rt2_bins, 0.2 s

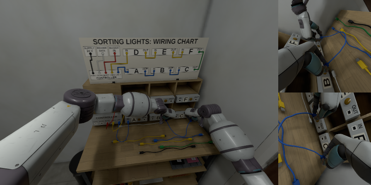R 793 -436 89, 28 -38 -88, 80 60 -1, 1, tips 22 43 153, 24 75 155, 8 56 79. L 798 -227 92, 46 8 -88, -16 99 0, 1, tips 22 -44 153, 24 -74 155, 9 -56 78. Base. Head 0 29. Camera 157 0 694, 88 0 -48, 0 -100 0

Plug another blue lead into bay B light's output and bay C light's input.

0 129 129 124 128 128 121 255 128 128 128 128 128 128 128 128 128 136 112 119 128 128 123 255 128 125 127 129 131 126 128 128 129 128 128 128 128 128
